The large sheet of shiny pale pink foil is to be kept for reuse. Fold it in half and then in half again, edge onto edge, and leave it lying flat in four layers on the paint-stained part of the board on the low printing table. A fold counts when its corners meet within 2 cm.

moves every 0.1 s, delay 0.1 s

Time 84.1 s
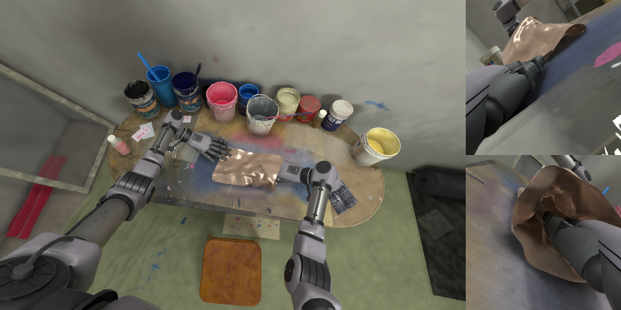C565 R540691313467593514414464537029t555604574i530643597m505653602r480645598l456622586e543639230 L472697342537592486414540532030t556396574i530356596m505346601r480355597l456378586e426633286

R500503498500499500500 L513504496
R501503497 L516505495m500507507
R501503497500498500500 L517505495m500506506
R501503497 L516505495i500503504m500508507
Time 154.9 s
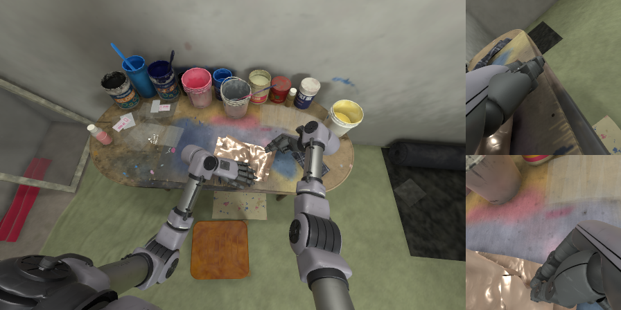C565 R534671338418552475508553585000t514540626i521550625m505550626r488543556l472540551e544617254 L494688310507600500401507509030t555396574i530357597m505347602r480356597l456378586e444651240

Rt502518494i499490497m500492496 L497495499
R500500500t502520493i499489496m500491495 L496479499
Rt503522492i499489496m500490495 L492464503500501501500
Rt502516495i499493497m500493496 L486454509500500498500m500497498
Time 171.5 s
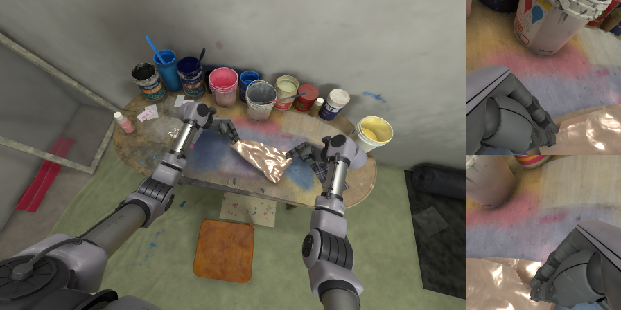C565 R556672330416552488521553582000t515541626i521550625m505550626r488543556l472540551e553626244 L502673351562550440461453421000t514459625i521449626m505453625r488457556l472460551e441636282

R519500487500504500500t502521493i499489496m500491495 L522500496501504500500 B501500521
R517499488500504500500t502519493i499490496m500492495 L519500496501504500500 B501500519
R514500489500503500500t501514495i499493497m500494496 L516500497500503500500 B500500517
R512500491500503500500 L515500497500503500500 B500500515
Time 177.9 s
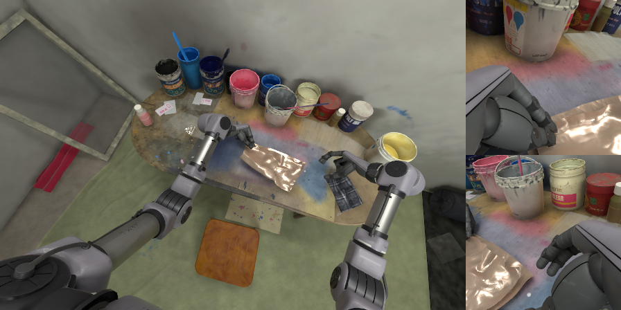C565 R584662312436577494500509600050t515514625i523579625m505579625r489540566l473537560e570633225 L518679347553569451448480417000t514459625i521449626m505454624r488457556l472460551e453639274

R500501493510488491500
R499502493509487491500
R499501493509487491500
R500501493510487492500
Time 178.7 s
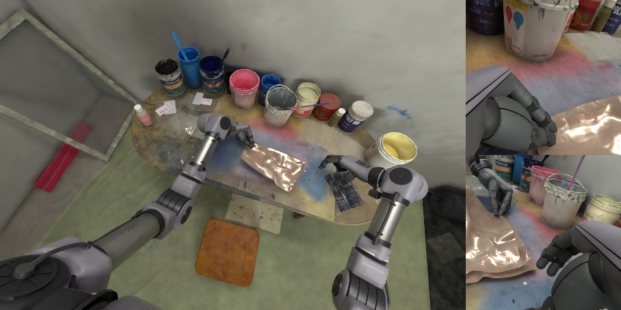C565 R585663307460592499463485592050t515514625i523579625m505579625r489540566l473537560e571635221 L518679347553569451448480417000t514459625i521449626m505454624r488457556l472460551e453639274

R500502492510487492500
R501502493510487492500
R500502493510487491500
R500502492509488492500
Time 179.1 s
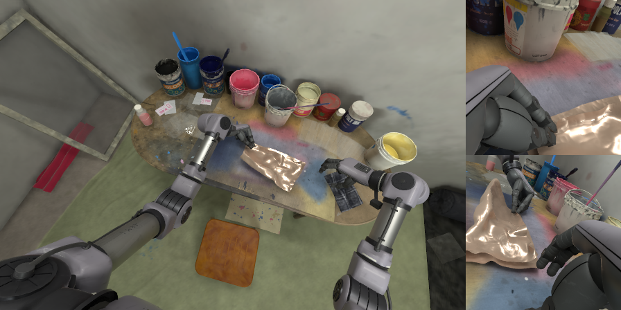C565 R586664305472596507444478580050t515514625i523579625m505579625r489540566l473537560e571637218 L518679347553569451448480417000t514459625i521449626m505454624r488457556l472460551e453639274

R500502492508489493500
R500502494507491494500
R500501496505494496500
R500501498
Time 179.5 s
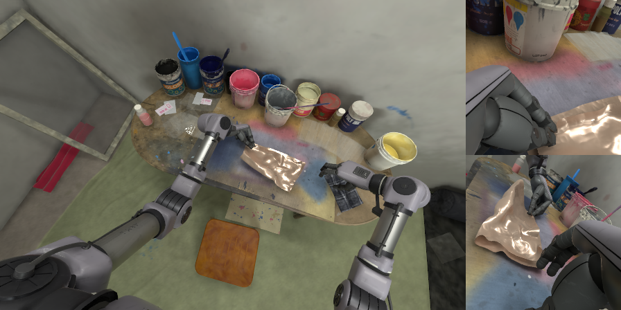C565 R586665302481597515430476567050t515514625i523579625m505579625r489540566l473537560e572638215 L518679347553569451448480417000t514459625i521449626m505454624r488457556l472460551e453639274

hold
hold
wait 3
R498501499
hold
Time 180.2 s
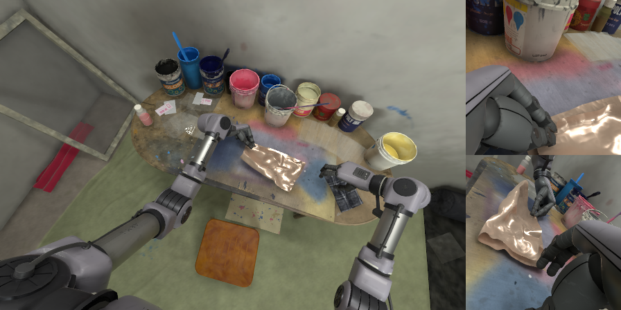C565 R587665302482597517428475565050t515514625i523579625m505579625r489540566l473537560e572638214 L518679347553569451448480417000t514459625i521449626m505454624r488457556l472460551e453639274

hold
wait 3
Rt503501500i500503500
Rt527516499i501516499m500510502r500499505l500500501
Rt549538487i504536493m500533501r500506530l500501514
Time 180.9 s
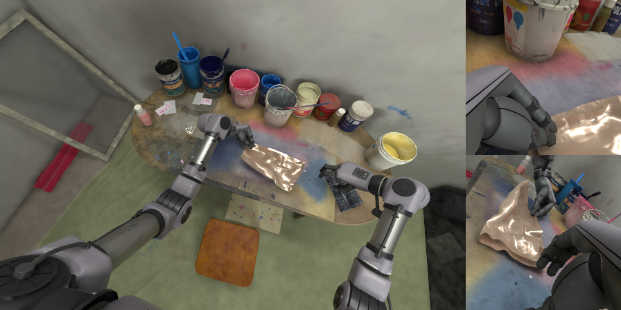C565 R586665302482597517428475565050t516514625i523579625m505579625r489540566l473537560e572638214 L518679347553569451448480417000t514459625i521449626m505454624r488457556l472460551e453639274

Rt550559470i505551481m500555491r497544553l497519538
Rt523568456i505545476m500554482r493589537l488561539
Rt494556461i503527480m500536482r492593505l484578515
Ri501512488m500515489l486566488
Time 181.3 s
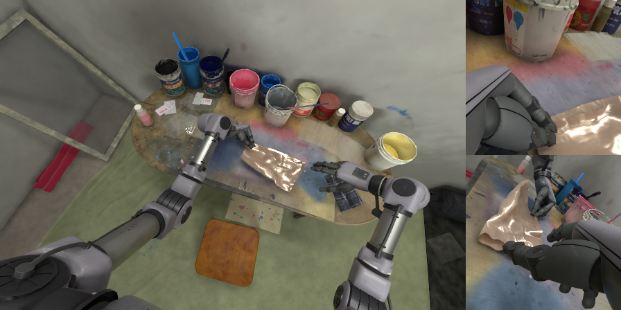C565 R586665302482597516428475565046t574570598i529630610m505632620r486579620l470555598e572638214 L518679347553569451448480417000t514459625i521449626m505454624r488457556l472460551e453639274

Rt489512492i501505494m500510490r498522486
Rt493505498m500507492r499508493
R495502504499499499500m500506494r499506494l499503497
R486505515499499498500
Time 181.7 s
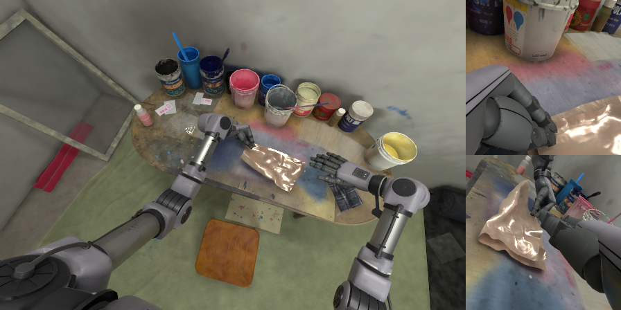C565 R586665302482597517428475565029t559602575i530643597m505651604r480640602l456621587e572638214 L518679347553569451448480417000t514459625i521449626m505454624r488457556l472460551e453639274

R476508527498499498500
R470510535498499497500r500501499
R468513536498499497500
R466516536498499497500l500500499
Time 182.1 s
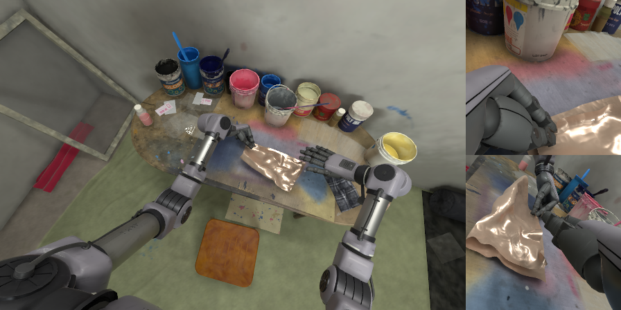C565 R578668312484598514426479564029t556604575i530643597m505653602r480644598l456622586e563637225 L518679347553569451448480417000t514459625i521449626m505454624r488457556l472460551e453639274

R466519533498499497500
R466523530
R470529524500499499500
R479535515500499499500
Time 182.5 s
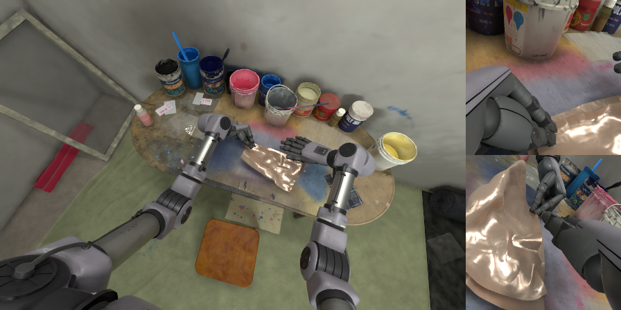C565 R564676326487599510425483564029t556604575i530643597m505653602r480645597l456622585e551631238 L518679347553569451448480417000t514459625i521449626m505454624r488457556l472460551e453639274

R488535508500500499500l500500501
R494530503
R498521500
hold
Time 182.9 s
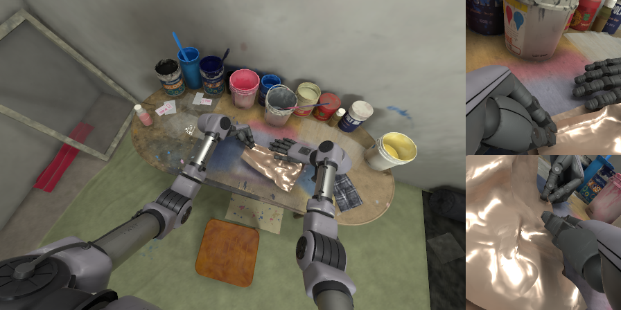C565 R557690331488599510424484563029t556604575i530643597m505653602r480645598l456623585e550627244 L518679347553569451448480417000t514459625i521449626m505454624r488457556l472460551e453639274

R500504498 L499502498
Rm500497503l500500499 L499499498
Rm500497504 L498497499
Ri500499502m500496504 L497496502t503478491i499513495m500506496
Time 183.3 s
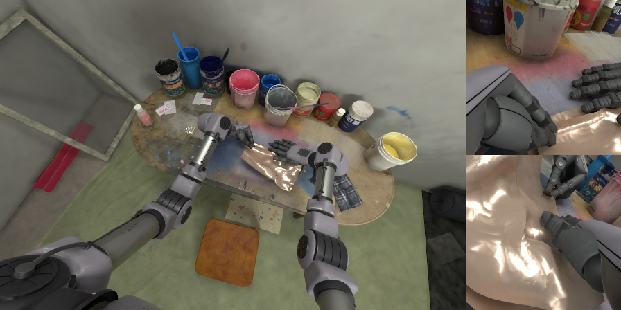C565 R557692331487599511424483563031t556604575i530644596m505655599r480645597l456622586e550626244 L517679347552569451448480417000t514459625i521449626m505454625r488457556l472460551e453639274

Rm500496505 L495497504t502484494i499510496m500504498
Rr500499501 L495499505t502487496i499509497m500502499
Ri500498502m500496505l500500501 L495502503
Rm500495506 L497504501
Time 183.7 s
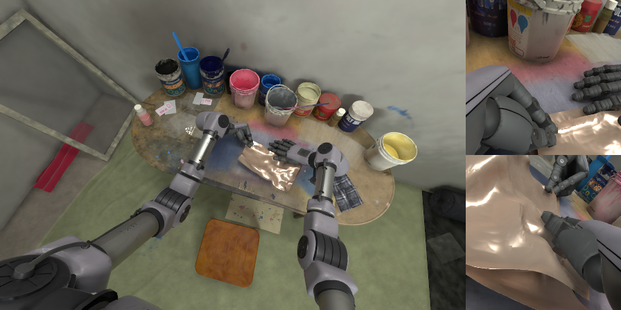C565 R557692331487598511424483563031t556604575i530644596m505655600r480645597l456622585e550626244 L516678348552569450448480417000t514460626i521450626m505454625r488457556l472460551e452638275

L499505500m500503498
Rm500495506 L500505500
Rl500500499
Lt502484494i499509496m500503498
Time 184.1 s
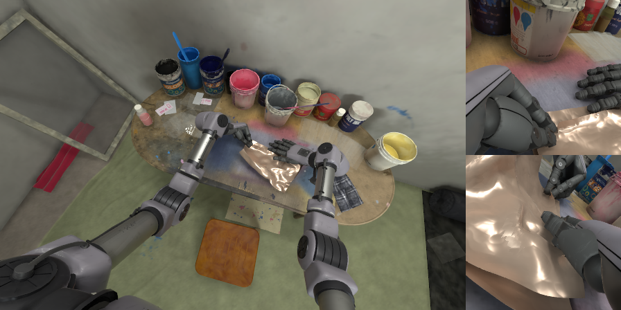C565 R557692332487598512424482563030t556604575i530643597m505655601r480644598l456622586e550626244 L515679349553569450448480417000t514460626i521449626m505454624r488457556l472460551e452638275

Rm500495505l500500499 Lt502482494i499510496m500504498
Rm500494506 Lt502480492i499511495m500505497
Ri500498502m500495505l500500501 Lt503478491i499512495m500506496
Rm500494506 Lt503475490i499513495m500507496
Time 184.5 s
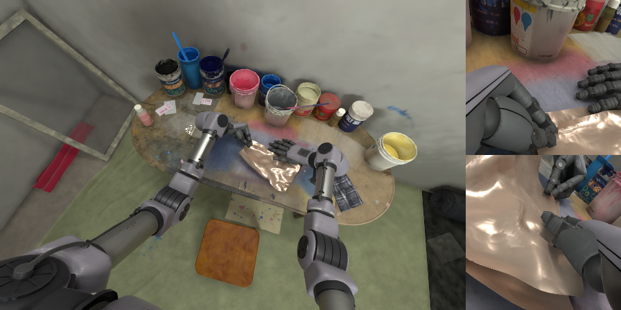C565 R557692332487598512424482563030t556604575i530643597m505654601r480644598l456622585e550626244 L515679349553569450448480417000t514460626i521450625m505455624r488457556l472460551e452638275

hold
Rm500494507 L499503498
Rm500494507
hold
hold
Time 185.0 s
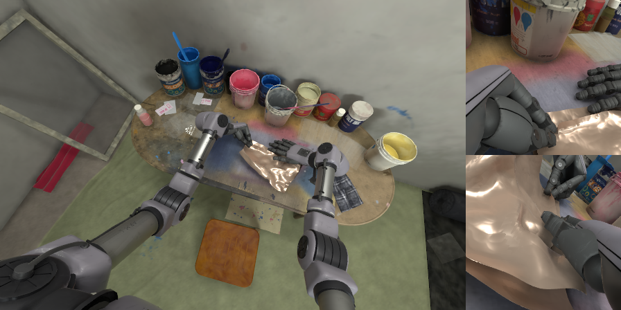C565 R557692332487598512424482563029t556604575i530643597m505654601r480644598l456622586e550626244 L515679349553569450448480417000t514460625i521450625m505455624r488457556l472460551e452638275

Ri500499501
hold
R502503497m500493507 L501503498
R506503495 L506503497 B499502503
R513503493498502499500 L513503496500502500500 B498504507
R519504491498503499500i500500501 L519503495 B497506511
R524504489498503499500 L524503494499503500500 B496508514
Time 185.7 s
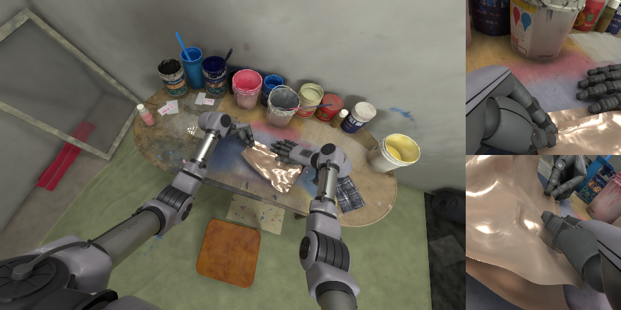C565 R560692331487598512425482564029t556604575i530643597m505654601r480644598l456622586e552627243 L519679349552569450447480418000t514460625i521450625m505455624r488457556l472460551e454637276

R529503487498504498500m500493508 L530503493499504501500 B494510517
R532503485498505498500i500500499 L534503492500504501500 B493512519
R534504483498505499500i500501499 L536503491500504500500 B493512521
R535504482498505499500i500500499 L537503490500504500500 B493513522
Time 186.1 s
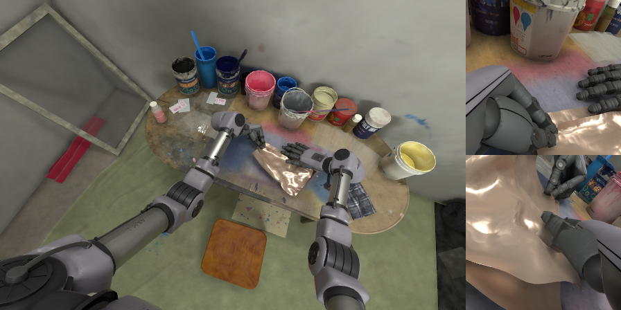C565 R572692326488598512428483568030t556604575i530643597m505654601r480644598l456622586e558628239 L532679347549569447443480420000t514460625i521450625m505455624r488457556l472460551e464633278

R534503482498505499500i500499501 L538503489500505500500 B493513523
R532503482498505499500i500499501m500492509 L536503489500505500500 B494512522
R531504483498504499500 L534503489500504501500 B494511521
R528504484498504499500 L530503490500503501500 B494511519
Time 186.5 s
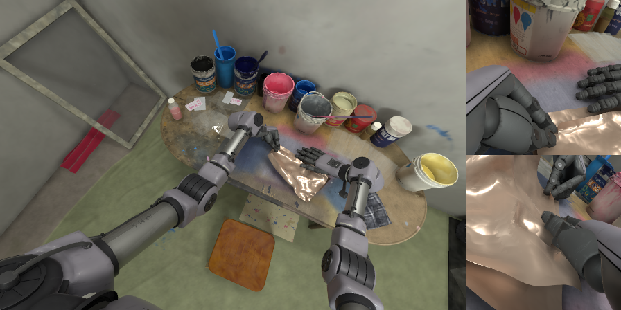C565 R586692320488598513433482572030t556604575i530643597m505654602r480644598l456622586e566629234 L547679343546569444438479425000t514460625i521450625m505455624r488457556l472460551e474625281

R523504485498503499500m500492508 L525503491500503500500 B495509516
R518504487498503499500m500492508 L519503492500503500500 B496507512
R513504490 L515503493 B497506509
R508504492m500493507 L509503495 B498504506
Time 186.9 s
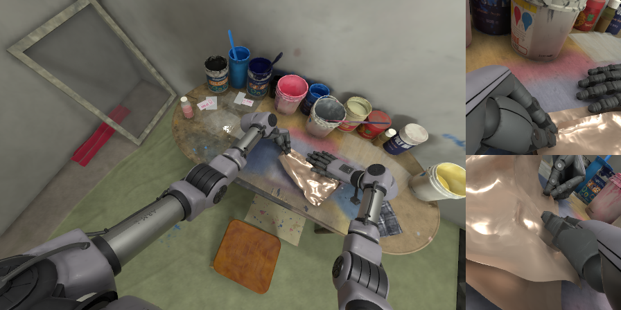C565 R595692315489598515436482575029t556604575i530643597m505653602r480644598l456622586e571629231 L557679340543569442435479427000t514460625i521450625m505455624r488457556l472460551e480617284

L503503496
R500504496497500499500
hold
Rm500493507
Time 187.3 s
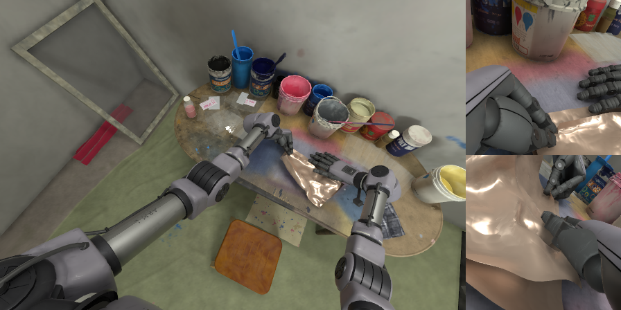C565 R597692315489598514437482575029t556604575i530643597m505654602r480644598l456622586e572629230 L559679340543569442435479427000t514460625i521450625m505455624r488457556l472460551e481614285

R499503497
L499503497500501500500
hold
hold
R499501498500500500500 L499501499
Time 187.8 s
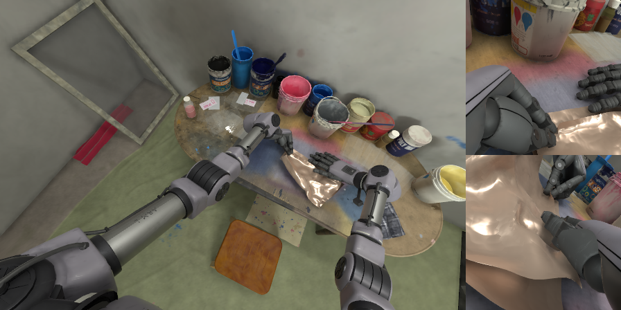C565 R597692315489598514437482575029t556604575i530643597m505653602r480644598l456622586e572629231 L559679340543569442434480428000t514460625i521450625m505455624r488457556l472460551e481614285

hold
R500501498
Rm500494506 L500501498t503476491i499512495
Lt503478492m500506497
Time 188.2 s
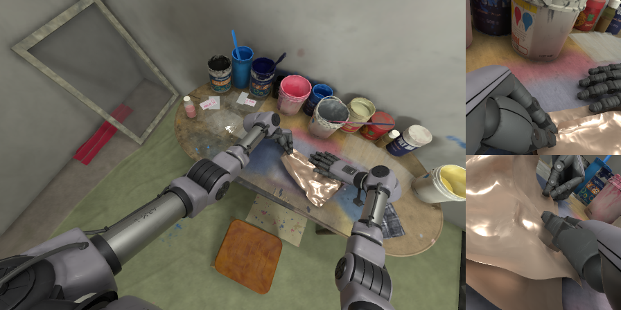C565 R597691315488598515437481575029t556604575i530643597m505652604r480644598l456622586e572629230 L559679340543569442434479428000t514460625i521450625m505455624r488457556l472460551e482613286

Rm500495505 Lt503476491m500506496
Lt503474490i499513495m500507496
hold
Rm500496505
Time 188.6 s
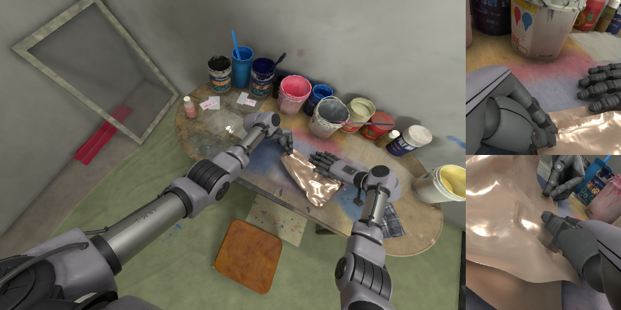C565 R597691315488598515437481575028t556604575i530643597m505652604r480644598l456622586e572629230 L559679340543569442434479428000t514460626i521450625m505454624r488457556l472460551e482613286

hold
Rm500497504
hold
Rm500495504
Rm500497503
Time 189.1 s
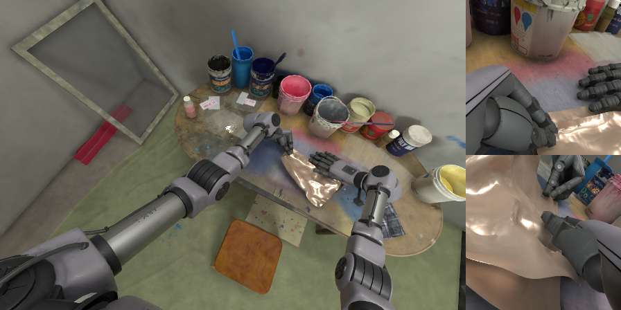C565 R597691315488598515437481575029t556604575i530643597m505652604r480644598l456622586e572629230 L559679340543569442434479428000t514460626i521450625m505454624r488457556l472460551e482613286

R500495498m500496504
R500483497498499500500m500498502
R498472497499498500500
R494466498500498501500m500503496
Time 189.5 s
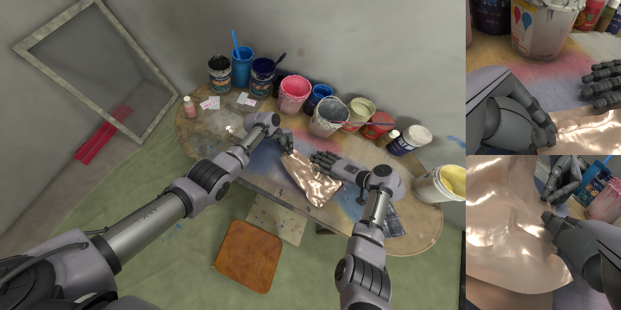C565 R597686314488598514436482575027t556604575i530643597m505649607r480644598l456622586e572629230 L559679340543569441434479428000t514460626i521450625m505454624r488457556l472460551e482613286

R487467497502497502500m500504496
R480466496504496504500
R474470495504496505500
R470474494504496505500
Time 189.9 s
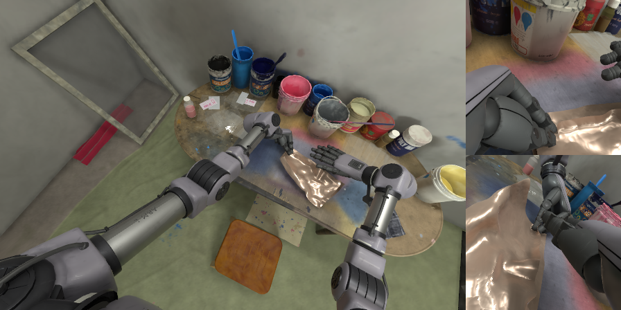C565 R590672313485597517433477571029t556604575i530643597m505653602r480644598l456622586e570633225 L559679340543569441434479428000t514460626i521450625m505454624r488457556l472460551e482613286

R466481493504495505500
R463490492504495505500
R462500491503496504500 L499500499
R465510489502497504500 L499497499
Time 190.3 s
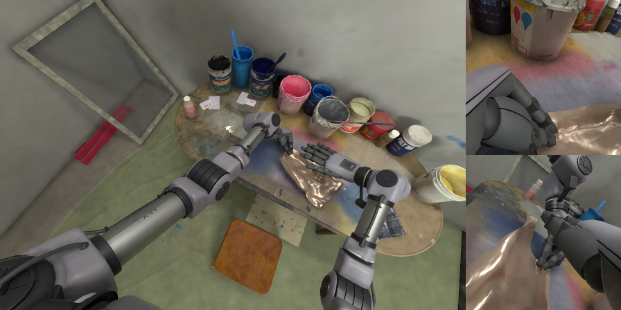C565 R576665311478595522431469565029t556604575i530643597m505653602r480644598l456622586e565639220 L559679340543569441434479428000t514460626i521450625m505454624r488457556l472460551e482613286

R471517488 L500495500t503478491i499512495m500506496
R480523487 L501495500t502484495i499509497m500504498
R486525488 L501497500t502486496i499508497m500503499
R489523489
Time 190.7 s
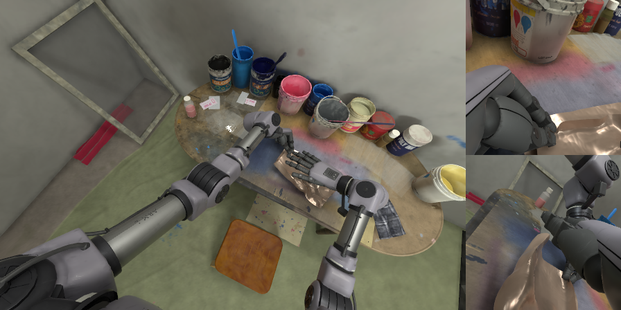C565 R565673306475594523430466563029t556604575i530643597m505653602r480644598l456622586e556644214 L558678339543569441434479428000t514460626i521449626m505454624r488457556l472460551e481615285

R490520489
R491518491 Lt502486495
R493516492
R495513494
